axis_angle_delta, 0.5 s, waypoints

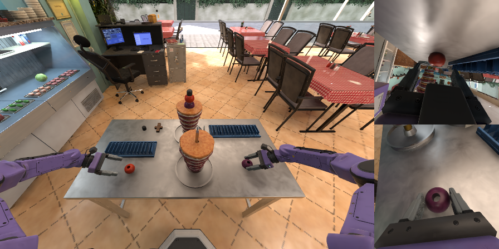R 503 -367 22, 11 70 -71, 99 -16 0, 61. L 461 387 64, 8 -84 -54, 100 10 0, 78. Base. Head 0 45. Camera 132 0 717, 71 0 -70, 0 -100 0

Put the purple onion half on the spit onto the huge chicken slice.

right position: -0.7 6.9 17.4; rotation: 0.00 0.00 1.00 5.4; gripper: 5.5
left position: 0.0 0.0 0.0
base: 0.0 0.0 0.0
